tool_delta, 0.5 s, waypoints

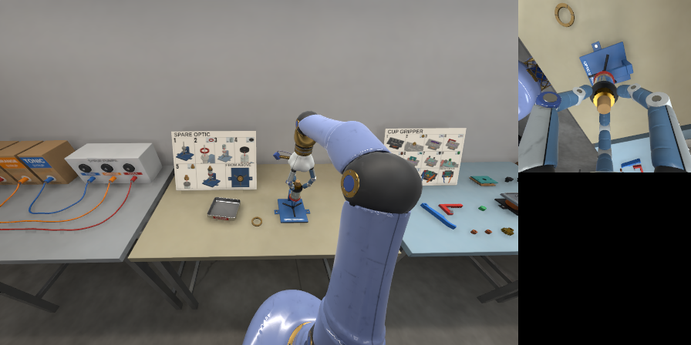R 152 466 509, 0 100 0, 74 0 68, 42, tips 0 -29 146, 25 15 146, -25 15 146. Base. Camera 1492, 0 63 78, 100 0 0

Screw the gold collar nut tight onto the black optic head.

R500500500500500500486t500508500i495497500m505497500
